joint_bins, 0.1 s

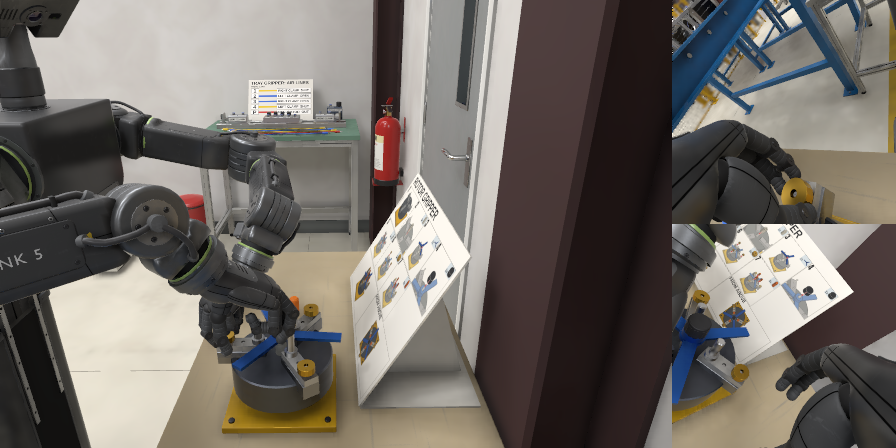R joints 115 87 -112 127 82 -56 18, 443 -302 210, 0 0 -100, 91 42 0, 51, tips 13 7 104, 20 71 105, 5 71 105, -8 34 55, -18 33 50. L joints 80 1 -91 81 112 -66 -61, 371 -162 117, 0 -1 -100, 70 71 -1, 20, tips 18 -19 105, 22 -53 106, 5 -51 105, -8 -36 47, -18 -35 43. Torso joints 729. Base. Camera 535 -759 542, 1 93 -38, 100 -2 -1

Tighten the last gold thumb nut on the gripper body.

128 128 128 128 128 128 128 162 128 128 128 128 128 128 128 128 128 128 128 128 128 128 128 128 128 128 128 128 128 128 69 128 129 127 128 127 127 128 127 128 128 128 128 128 128 128 128 128 128 128
